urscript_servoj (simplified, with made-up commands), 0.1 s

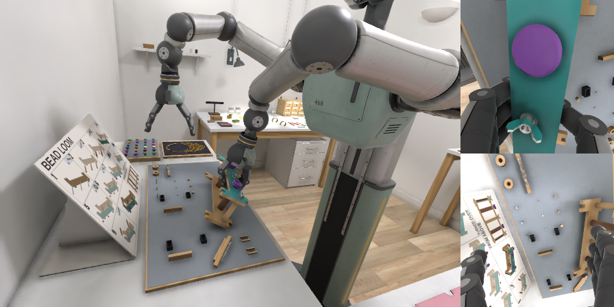R joints 124 37 -125 93 -75 26 -20, 570 -270 242, 0 0 -100, -95 31 0, 126, tips 0 -76 145, 23 74 147, 0 74 147, -23 74 147. L joints 102 -6 -111 108 -66 -11 2, 410 -106 89, 24 -9 -97, 90 -35 26, 14, tips 0 17 145, 23 -15 147, 0 -15 147, -23 -15 147. Torso joints 755. Camera 720 466 456, -43 -82 -37, -90 43 9
right: servoj([2.1587, 0.6422, -2.1796, 1.6254, -1.3134, 0.4480, -0.3527])
right: rq_move(0)
right: set_thumb([0.000, -0.076, 0.145])
right: set_index([0.023, 0.074, 0.147])
right: set_middle([0.000, 0.074, 0.147])
right: set_ring([-0.023, 0.074, 0.147])
left: servoj([1.7741, -0.1080, -1.9367, 1.8877, -1.1499, -0.1870, 0.0351])
left: rq_move(226)
left: set_thumb([0.000, 0.017, 0.145])
left: set_index([0.023, -0.015, 0.147])
left: set_middle([0.000, -0.015, 0.147])
left: set_ring([-0.023, -0.015, 0.147])
set_torso([0.755])

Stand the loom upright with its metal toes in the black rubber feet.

right: servoj([2.1591, 0.6429, -2.1793, 1.6266, -1.3134, 0.4475, -0.3521])
right: set_thumb([0.000, -0.075, 0.145])
right: set_middle([0.000, 0.073, 0.147])
left: servoj([1.7837, -0.1021, -1.9260, 1.8903, -1.1551, -0.1768, 0.0335])
left: rq_move(230)
left: set_thumb([0.000, 0.015, 0.145])
left: set_index([0.023, -0.014, 0.147])
left: set_middle([0.000, -0.015, 0.146])
